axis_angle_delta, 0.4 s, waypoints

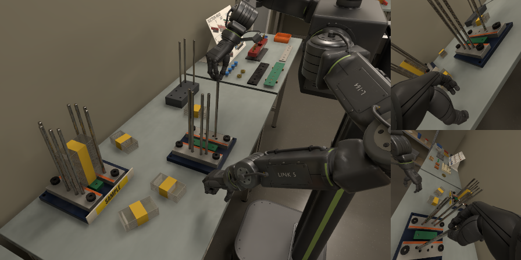R 367 128 299, -1 0 -100, 52 85 -1, 0, tips 13 31 104, 20 45 106, 5 43 105, -8 36 48, -18 35 44. L 248 400 73, 0 0 -100, -96 27 0, 43, tips 13 -11 104, 20 -67 105, 5 -67 105, -8 -34 55, -18 -33 50. Base. Camera 103 882 691, 33 -72 -61, -91 -42 1

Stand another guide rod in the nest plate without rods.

right position: 0.1 -0.1 0.0; gripper: 0.0; thumb: 0.2 0.8 -0.3; index: -0.1 -0.5 -0.1; middle: 0.1 -0.2 -0.1; ring: 0.0 -0.1 0.1; little: 0.0 0.0 0.0
left position: 0.0 0.0 0.0; gripper: 4.2; thumb: 0.0 0.0 0.0; middle: 0.0 0.0 0.0; little: 0.0 0.0 0.0
base: 0.0 0.0 0.0
